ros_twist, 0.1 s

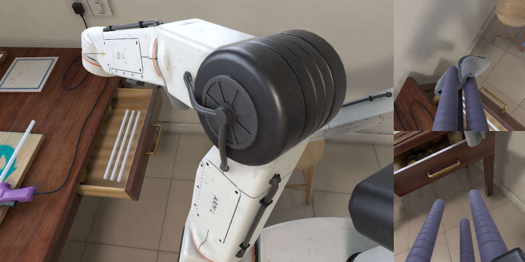R 467 260 729, 20 89 -42, 89 1 45, 44. L 537 415 947, 61 -21 -76, -64 -70 -32, 12. Camera -5 210 1460, 55 13 -83, 12 -99 -8

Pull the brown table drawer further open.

right_twist: {linear: {x: -0.014, y: 0.157, z: -0.037}, angular: {x: 0.12, y: -0.06, z: -0.05}}
right_gripper: {position: 0.044}
left_twist: {linear: {x: -0.033, y: 0.142, z: 0.006}, angular: {x: 0.08, y: 0.01, z: 0.37}}
left_gripper: {position: 0.009}
